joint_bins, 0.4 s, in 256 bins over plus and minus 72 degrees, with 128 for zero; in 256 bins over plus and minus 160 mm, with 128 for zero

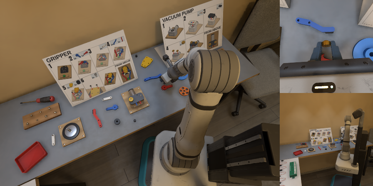R joints 86 14 134 51 22 -90, 157 -423 836, 32 -27 -91, -67 -75 -1, 23. Torso joints 380. Base. Camera 196 114 1651, 10 -46 -88, -99 -14 -3

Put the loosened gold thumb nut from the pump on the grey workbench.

119 132 116 70 142 190 31 128 128 128 128
